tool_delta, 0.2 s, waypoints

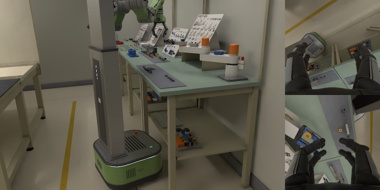R 122 153 1912, 1 100 0, -100 1 9, 35, tips 19 -26 147, 18 25 147, -18 26 147, -18 -26 147. L -391 204 2209, 0 100 0, 27 0 96, 126, tips 18 74 147, 18 -74 147, -18 -74 147, -18 74 147. Base. Camera 1196, -1 30 95, 100 4 0

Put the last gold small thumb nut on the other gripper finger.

R493531520499500536501t500501500i500500500m500500500r500500500 L500500501500501501500 B500500500
